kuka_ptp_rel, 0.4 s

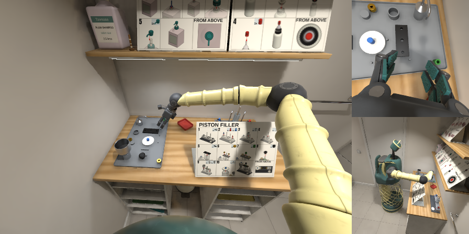R joints 103 24 69 97 101 46 1, 790 112 93, 17 42 -89, 93 -37 0, 71. Torso joints 630. Base. Camera 137 2 642, 79 2 -61, 3 -100 0

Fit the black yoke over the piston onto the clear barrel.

PTP_REL {A1 -4.64, A2 -8.76, A3 3.32, A4 -8.94, A5 5.77, A6 5.48, A7 -17.46}
GRIP(67.7)
